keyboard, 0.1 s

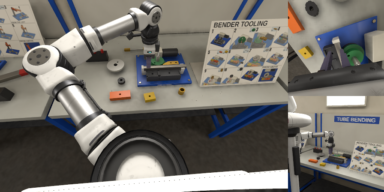R 23 417 481, 0 100 0, 1 0 100, 26. Base. Head -4 56. Camera 514, 0 83 56, 100 0 0

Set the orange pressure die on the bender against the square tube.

> a13 f1 s13 e9 z40
